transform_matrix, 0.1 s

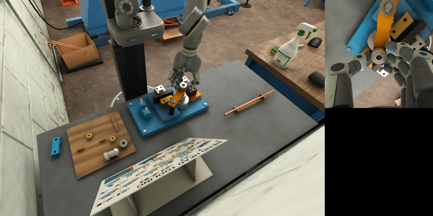R 532 70 171, 0 1 -100, -79 -61 0, 32, tips 0 -29 176, 30 23 177, 0 27 178, -30 23 177. Base. Camera 967 -287 729, -51 29 -81, 47 88 2
matrix: 0.612 -0.791 0.000 0.532 -0.791 -0.612 0.006 0.070 -0.005 -0.004 -1.000 0.171; gripper: 0.032; thumb: 0.000 -0.029 0.176; index: 0.030 0.023 0.177; middle: 0.000 0.027 0.178; ring: -0.030 0.023 0.177
base: 0.000 0.000 0.000

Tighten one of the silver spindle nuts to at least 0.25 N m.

matrix: 0.178 -0.984 -0.006 0.532 -0.984 -0.178 0.001 0.069 -0.003 0.006 -1.000 0.171; gripper: 0.017; thumb: 0.000 -0.019 0.173; index: 0.030 0.022 0.177; middle: 0.000 0.020 0.176
